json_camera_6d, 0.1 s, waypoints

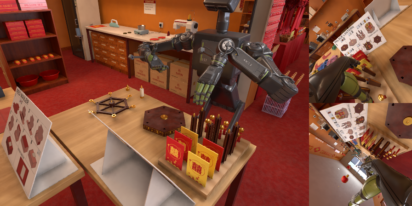R 20 -230 948, 32 -26 -91, 21 96 -20, 96, tips 15 -12 123, 21 106 124, 4 106 125, -13 107 122, -28 104 102. L 216 -31 860, 1 87 50, 68 -37 63, 96, tips 15 12 123, 21 -106 124, 4 -106 125, -13 -107 122, -28 -104 102. Base. Camera 626, 0 -87 -50
{"right": {"position": [0.020, -0.230, 0.948], "rotation": [-0.924, 0.126, -0.362, 0.209, 0.957, -0.200], "gripper": 0.096, "thumb": [0.015, -0.012, 0.123], "index": [0.021, 0.106, 0.124], "middle": [0.004, 0.106, 0.125], "ring": [-0.013, 0.107, 0.122], "little": [-0.028, 0.104, 0.102]}, "left": {"position": [0.216, -0.031, 0.860], "rotation": [-0.730, -0.339, 0.594, 0.684, -0.369, 0.629], "gripper": 0.096, "thumb": [0.015, 0.012, 0.123], "index": [0.021, -0.106, 0.124], "middle": [0.004, -0.106, 0.125], "ring": [-0.013, -0.107, 0.122], "little": [-0.028, -0.104, 0.102]}, "base": [0.000, 0.000, 0.000]}

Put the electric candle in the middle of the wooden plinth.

{"right": {"position": [-0.034, -0.221, 0.932], "rotation": [-0.925, 0.380, -0.023, 0.373, 0.894, -0.249], "gripper": 0.096, "thumb": [0.015, -0.012, 0.123], "index": [0.021, 0.106, 0.124], "middle": [0.004, 0.106, 0.125], "ring": [-0.013, 0.107, 0.122], "little": [-0.028, 0.104, 0.102]}, "left": {"position": [0.216, -0.031, 0.860], "rotation": [-0.730, -0.339, 0.594, 0.684, -0.368, 0.630], "gripper": 0.096, "thumb": [0.015, 0.012, 0.123], "index": [0.021, -0.106, 0.124], "middle": [0.004, -0.106, 0.125], "ring": [-0.013, -0.107, 0.122], "little": [-0.028, -0.104, 0.102]}, "base": [0.000, 0.000, 0.000]}
